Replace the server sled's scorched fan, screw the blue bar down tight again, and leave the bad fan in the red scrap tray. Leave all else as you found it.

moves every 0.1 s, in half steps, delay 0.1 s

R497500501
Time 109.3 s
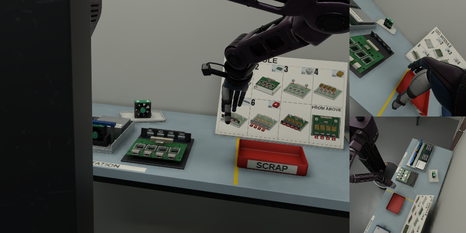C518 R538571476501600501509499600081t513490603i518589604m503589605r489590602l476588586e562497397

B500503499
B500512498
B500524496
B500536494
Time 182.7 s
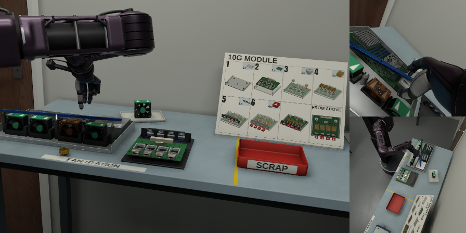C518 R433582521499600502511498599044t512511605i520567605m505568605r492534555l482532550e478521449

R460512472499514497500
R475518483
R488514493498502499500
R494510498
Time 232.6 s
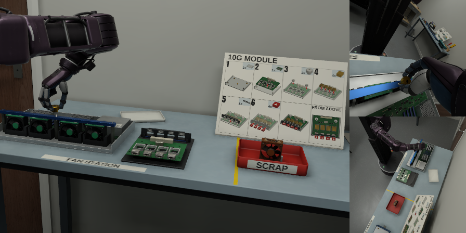C518 R413585515499600500418499443019t513524604i521553605m505557605r491536547l482535542e455524473

R502508494
R502508496
R501506498e496488505
R498506499e493488506
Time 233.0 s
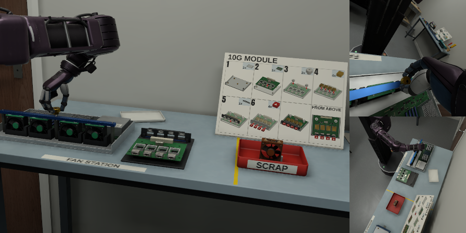C518 R414587515499600500418499443019t513524604i521553605m505557605r491536547l482535542e456525473

R498504499e497496503
R498506499e499504502
R498502499e499500502
Rt499513496m500492497
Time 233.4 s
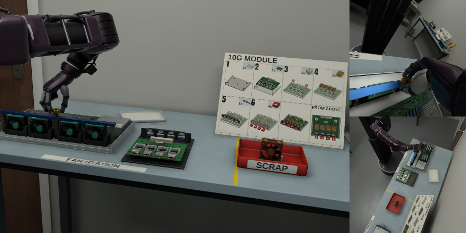C518 R414588515499600500418499443019t513524604i521553605m505557605r491536547l482535542e455523474

Rt500515495i498494498m500491497
Rt500517495i498493498m500490497
Rt500516495
R496502498500524500500
R496502498500568500500
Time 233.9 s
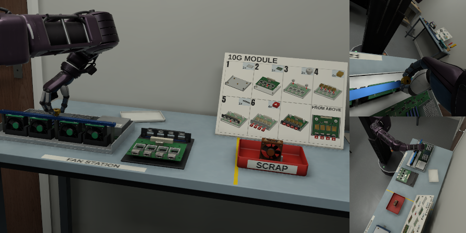C518 R414588515499600500417499444018t513524604i520553605m505557605r491536547l482535542e455523474

R496500498500604500500
R496500498500618500500e570466438
R494502499500616500500
R496502500502610501500
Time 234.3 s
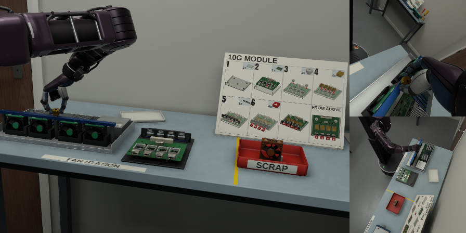C518 R413588515500600500401500510018t512524604i520553605m505557605r491536547l482535542e467520465

R493502501502596501500
R496500500501570503500
R499500502499546502500e467438510
R500500500500532500500e481466505
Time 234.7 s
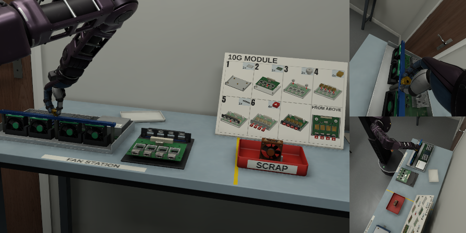C518 R413588516500600501423499564018t512524604i520552605m505557605r491536547l482535542e466504462

R499502497500528500500e498492499
R498502499500530500500
R498500499500532500500
R498500499500532500500
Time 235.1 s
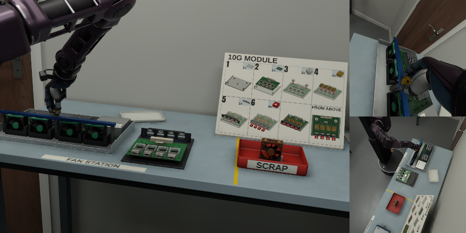C518 R413588516500600501438499578018t511524604i520552605m505557605r491536547l482535542e465501461

R497502501498540499500t503517495
R499502502498570499500e516562498
R500500504501602498500
R501500503503618499500e472542536
